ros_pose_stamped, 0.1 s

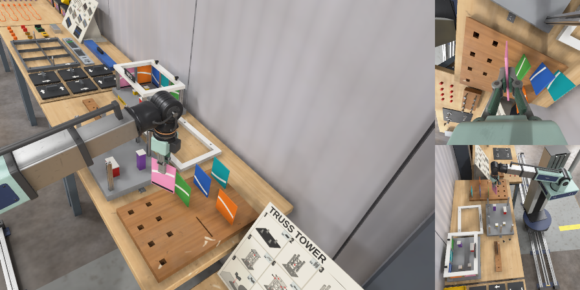R -75 -657 153, -1 0 -100, 26 -97 0, 3. Base. Camera -575 -186 805, 44 -66 -61, -75 -64 15
pose: {position: {x: -0.0751, y: -0.6569, z: 0.1533}, orientation: {x: -0.991, y: -0.131, z: 0.003, w: 0.002}}
gripper: {position: 0.0028}
base: {forward: 0.0000, left: 0.0000, turn_left: 0.000}

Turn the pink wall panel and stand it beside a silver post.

pose: {position: {x: -0.0072, y: -0.6514, z: 0.1693}, orientation: {x: -0.976, y: -0.217, z: 0.000, w: -0.001}}
gripper: {position: 0.0004}
